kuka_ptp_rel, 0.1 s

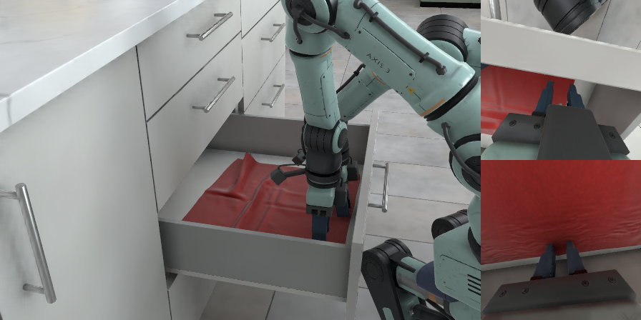R joints -51 80 -45 70 23 52 153, 355 69 378, -15 -14 -98, 71 -70 0, 24. L joints 14 29 7 129 -79 20 -71, 253 215 429, 0 -1 -100, -71 71 -1, 30. Torso joints 32. Camera -431 761 1075, 77 -41 -48, -49 -87 -3

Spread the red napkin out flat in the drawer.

R: GRIP(24.5)
L: PTP_REL {A1 0.35, A2 -0.21, A3 0.14, A4 -0.43, A5 1.40, A6 0.10, A7 0.73}
